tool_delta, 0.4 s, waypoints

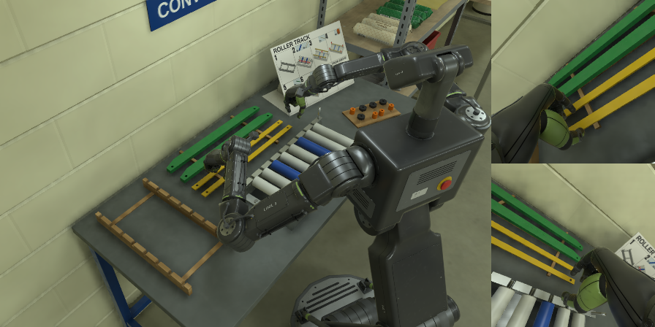R 181 964 1264, 1 100 -1, -69 2 73, 20, tips 15 22 125, 16 71 125, 6 43 74, -10 40 66, -22 39 60. L -90 1092 1073, 1 100 0, 76 -1 -65, 18, tips 15 -23 124, 15 -70 125, 6 -43 74, -10 -40 66, -22 -39 60. Base. Camera 1156, 0 70 72, 100 0 0

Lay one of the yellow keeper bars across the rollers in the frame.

R493583635499500489501t500500500i500500500m500500500r500500500l500500500 L499499508500500501502t500501500i500499500m500500500r500500500l500500500 B500500500
